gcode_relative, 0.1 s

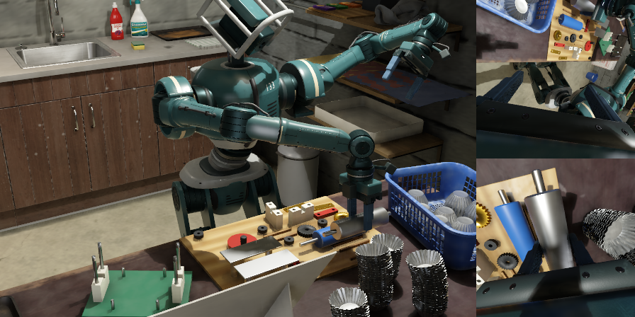R 531 107 101, 14 1 -99, 99 6 14, 48. L 265 420 345, 10 -61 -79, -2 -79 61, 110. Base. Camera 1522 -715 851, -82 39 -42, 43 90 0

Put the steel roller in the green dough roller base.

T1 G91 G1 X-2.9 Y-17.4 Z4.1 A0.0 B0.2 C-1.0 S37.7
